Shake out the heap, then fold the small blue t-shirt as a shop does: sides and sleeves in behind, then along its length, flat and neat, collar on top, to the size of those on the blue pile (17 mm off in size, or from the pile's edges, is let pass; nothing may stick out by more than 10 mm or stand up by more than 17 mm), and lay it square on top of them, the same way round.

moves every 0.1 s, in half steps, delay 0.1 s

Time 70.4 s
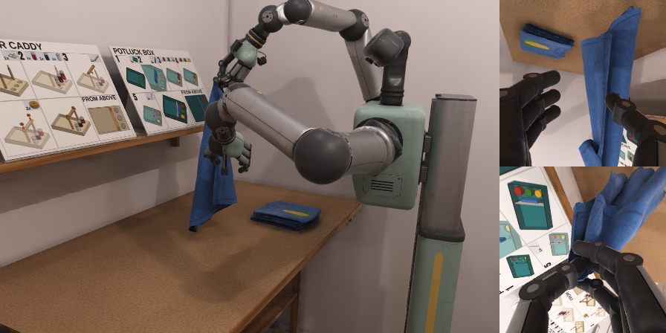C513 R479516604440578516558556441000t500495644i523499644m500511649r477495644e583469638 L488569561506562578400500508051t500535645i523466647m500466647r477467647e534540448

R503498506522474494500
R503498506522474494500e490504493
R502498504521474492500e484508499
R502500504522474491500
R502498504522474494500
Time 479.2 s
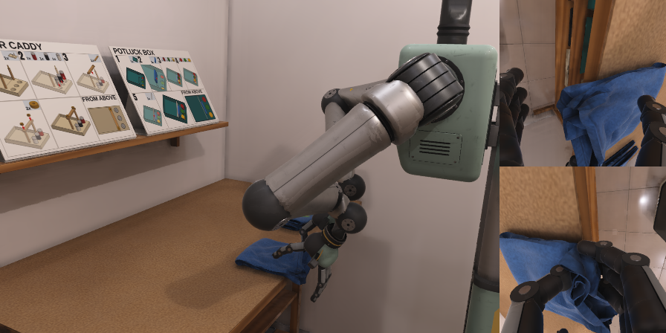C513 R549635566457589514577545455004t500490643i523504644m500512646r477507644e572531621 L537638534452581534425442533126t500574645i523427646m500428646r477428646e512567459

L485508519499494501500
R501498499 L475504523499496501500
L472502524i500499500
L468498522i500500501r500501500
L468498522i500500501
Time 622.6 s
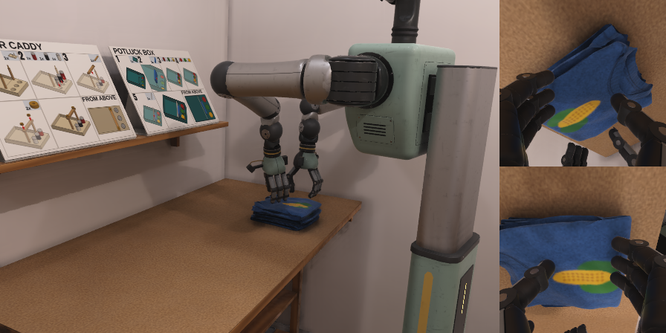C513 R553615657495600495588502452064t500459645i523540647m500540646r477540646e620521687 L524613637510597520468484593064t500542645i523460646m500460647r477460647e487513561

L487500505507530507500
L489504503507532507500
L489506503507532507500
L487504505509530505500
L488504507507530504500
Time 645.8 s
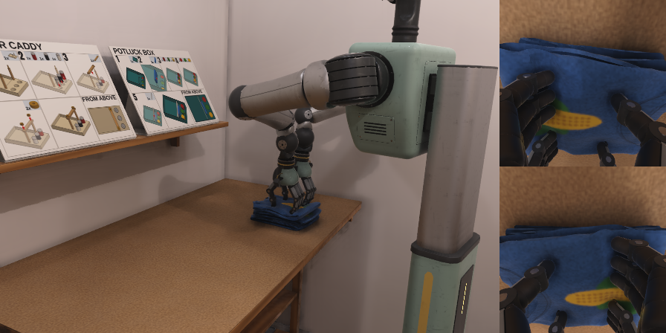C513 R547624661493600496587504451063t500459645i523539646m500539646r477540646e617526685 L534624639502599511412496547063t500541645i523461646m500461646r477461646e498528572

hold
Ri500501500 Li500498501m500498501
Ri500501500
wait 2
R501500499i500501501m500501501 Lm500499500
hold
L501502496
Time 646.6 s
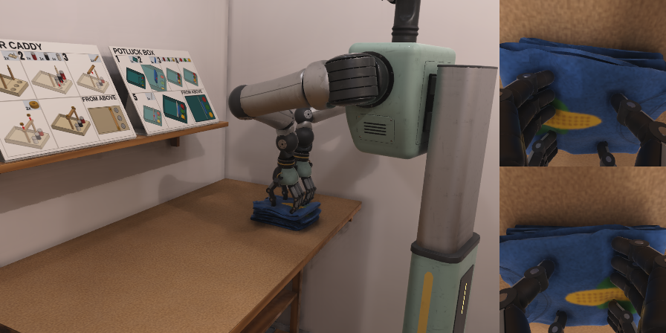C513 R547624661494600496587504452064t500459645i523540647m500540647r477540646e617526685 L534624639502599510412496547063t500541645i523460647m500460647r477460646e498528572

R501502496
hold
L500502497i500498500
R501502499i500501500m500500499 L500504497
Rm500500499
hold
hold
R500504497m500500501
hold
R503502497 Lm500498499
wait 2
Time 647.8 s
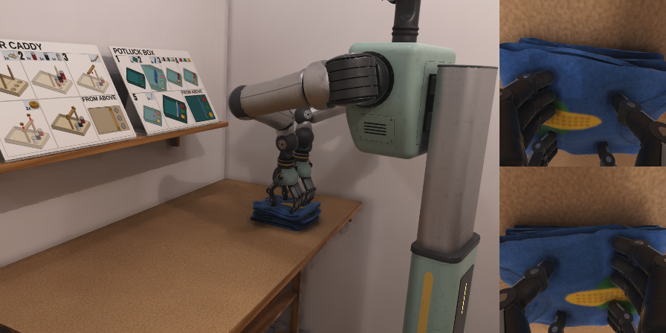C513 R547624661494600496587503452064t500459645i523540647m500540647r477540646e616526685 L534624639502599510412497547064t500541645i523460646m500460646r477460646e498528572

Rr500501501 Lm500499500
hold
Lm500499501
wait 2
R500496497 L501496496
R500486497 L501486496
R501476496r500500499 L498478496i500498500
R500470494 L498470496m500500501
R498468496i500499500 L500468497i500501500m500501500
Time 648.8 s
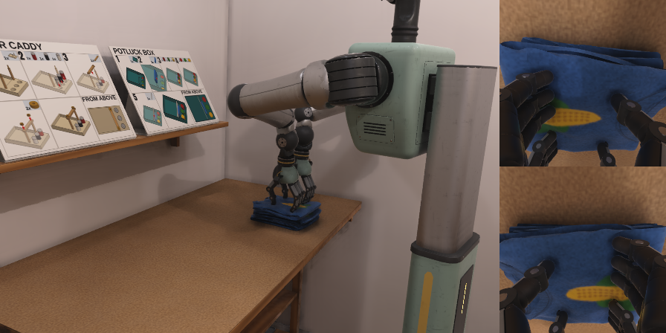C513 R547622661493600495587504452064t500459645i523541647m500540647r477540647e617525686 L534622639502599510412496547064t500541645i523459647m500459647r477460646e498527571

R497470494 L499470499
R498478496 L500478497
R498484496e489482500 L500484497e499478504
R498490496
L500496497
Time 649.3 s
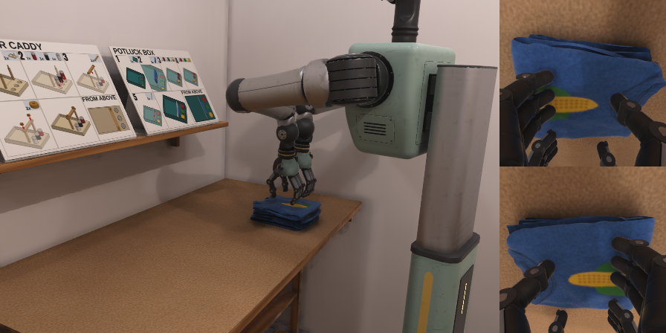C513 R547616661493600496587504451064t500459645i523540647m500540647r477540646e617521686 L534615639501599511412496547063t500541645i523460647m500460647r477460646e497523571

hold
hold
L497498483501502499500
L492500468
L489502454501500499500
L488502445
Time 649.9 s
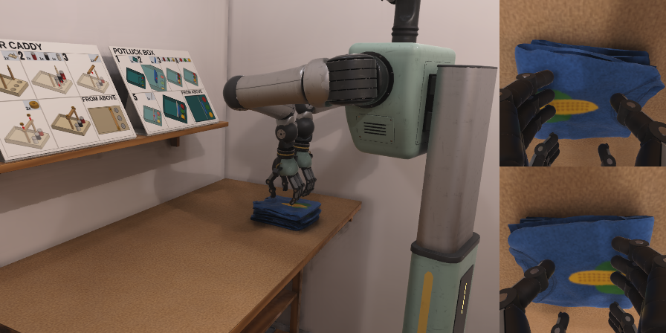C513 R547615661493600496587504452064t500459645i523540647m500540647r477540646e617521686 L533615637502599511412496548063t500541645i523460647m500460647r477460646e494522569

L490502444500500497500
L491502448
L494504448
L496510449
L500524453
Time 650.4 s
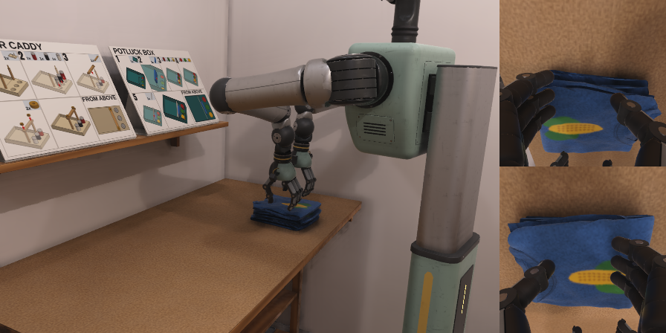C513 R547615660493600496587504452064t500459645i523540647m500540647r477540646e617521686 L530616622503599511412498548063t500541645i523460647m500460647r477460646e486523558

L503536459
L503540473
L502540489501500499500
L503534500
L503526500
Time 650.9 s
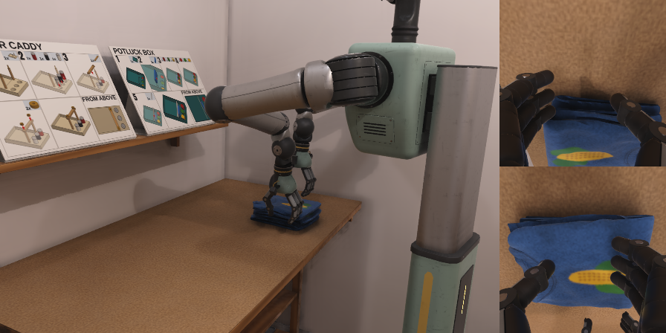C513 R547615660493600496587504452064t500459645i523540647m500540647r477540646e617521686 L531625614504599512412498548063t500541645i523460647m500460647r477460646e484529552

L503512500
hold
L501498499500500500500
hold
hold
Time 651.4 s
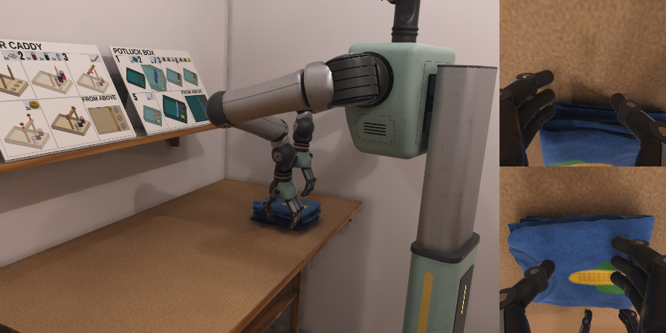C513 R547615660493600496587504452064t500459645i523540647m500540647r477540646e617521686 L531629614504599512412498548063t500541645i523460647m500460647r477460646e485532553

L500498500
L501500501
L503500506
L504498507
L504498507
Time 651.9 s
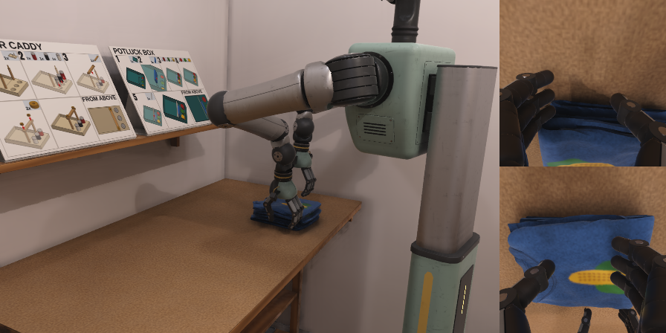C513 R547615660493600496587504452064t500459645i523540647m500540647r477540646e617521686 L532629615504599512412498548063t500541645i523460647m500460647r477460646e485532553

L506498505
L506500505
L506500505
L504498504
L503498503
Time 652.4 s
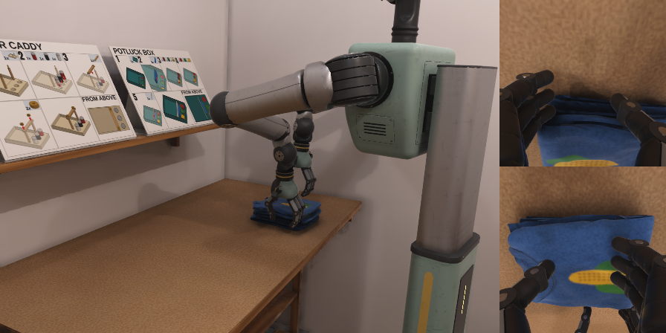C513 R547615660493600496587504452064t500459645i523540647m500540647r477540646e617521686 L533629618504599512412498548063t500541645i523460647m500460647r477460646e487532556

L501498501
hold
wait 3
L501498499
L501498501
L503498503
